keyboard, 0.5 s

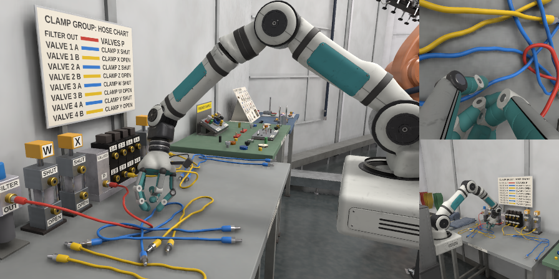R -151 363 800, -6 88 -47, -98 -14 -15, 23, tips 0 -16 146, -20 7 93, 15 22 147, -10 13 147, 12 4 124. Base. Camera 393, 0 22 98, 100 -1 0

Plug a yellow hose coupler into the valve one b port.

> f8 s1 q1 x1
